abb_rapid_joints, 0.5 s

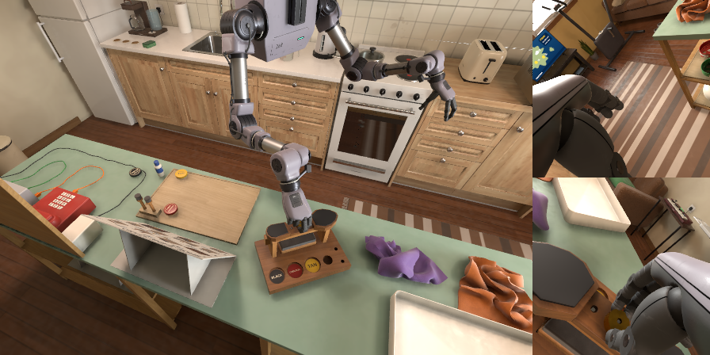R joints 14 16 90 4 -69 20, 555 -406 166, 0 1 -100, 94 -33 -1, 18, tips 14 31 123, 22 64 125, 5 63 124, -12 42 56, -28 39 51. L joints 24 25 91 25 -78 0, 592 425 256, 0 0 -100, -100 0 0, 96, tips 15 12 123, 26 -105 124, 5 -106 125, -16 -106 122, -40 -102 103. Torso joints 757. Base. Camera 848 -807 892, -52 45 -72, 66 75 -1
T_ROB_R: MoveAbsJ [13.8,16.0,89.8,4.3,-68.9,20.1], vmax, fine, tool0;
T_ROB_R: g_MoveTo 18.1;
T_ROB_R: Set_thumb [14.3,30.6,123.4];
T_ROB_R: Set_index [22.0,64.3,124.9];
T_ROB_R: Set_middle [5.0,63.1,124.3];
T_ROB_R: Set_ring [-11.7,42.1,56.1];
T_ROB_R: Set_little [-27.6,39.3,51.5];
T_ROB_L: MoveAbsJ [24.1,24.6,90.8,24.6,-77.8,0.4], vmax, fine, tool0;
T_ROB_L: g_MoveTo 96.0;
T_ROB_L: Set_thumb [15.0,12.0,123.1];
T_ROB_L: Set_index [25.9,-105.4,124.4];
T_ROB_L: Set_middle [5.0,-106.2,125.3];
T_ROB_L: Set_ring [-16.1,-106.3,121.7];
T_ROB_L: Set_little [-39.7,-102.0,103.2];
Set_torso [756.7];
Set_base [0.0,0.0,0.0];

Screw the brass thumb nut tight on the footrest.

T_ROB_R: MoveAbsJ [25.1,4.3,71.2,-31.7,-86.7,74.4], vmax, fine, tool0;
T_ROB_R: g_MoveTo 3.0;
T_ROB_R: Set_thumb [19.4,59.5,111.5];
T_ROB_R: Set_index [21.0,47.7,118.9];
T_ROB_R: Set_middle [5.0,50.9,119.2];
T_ROB_R: Set_ring [-11.6,42.5,55.7];
T_ROB_R: Set_little [-27.5,39.8,50.9];
